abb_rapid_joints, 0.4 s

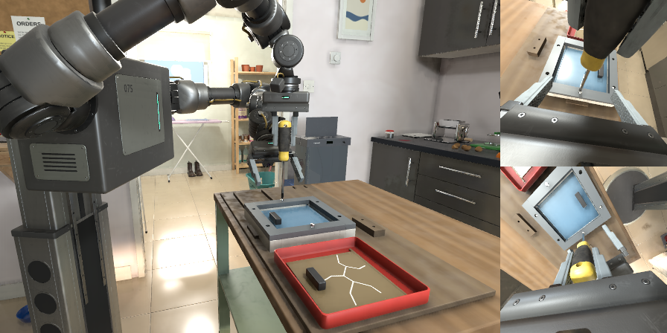R joints 126 -10 -106 85 -71 37 95, 470 61 1109, 0 0 -100, -100 -1 0, 32. L joints 94 46 -103 134 -29 -20 99, 460 74 1007, 32 -72 -62, -91 -40 0, 110. Torso joints 729. Base. Camera 474 -670 1216, -12 97 -23, 99 12 0
T_ROB_R: MoveAbsJ [125.6,-9.6,-106.1,84.7,-71.0,37.2,94.9], vmax, fine, tool0;
T_ROB_R: g_MoveTo 32.4;
T_ROB_L: MoveAbsJ [93.5,45.8,-103.1,133.5,-29.5,-19.7,98.9], vmax, fine, tool0;
T_ROB_L: g_MoveTo 109.8;
Set_torso [729.5];
Set_base [0.0,0.0,0.0];

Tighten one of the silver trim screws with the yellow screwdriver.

T_ROB_R: MoveAbsJ [130.0,-10.0,-112.3,87.5,-61.1,40.8,44.6], vmax, fine, tool0;
T_ROB_R: g_MoveTo 0.3;
T_ROB_L: MoveAbsJ [93.5,45.8,-103.1,133.6,-29.5,-19.8,98.9], vmax, fine, tool0;
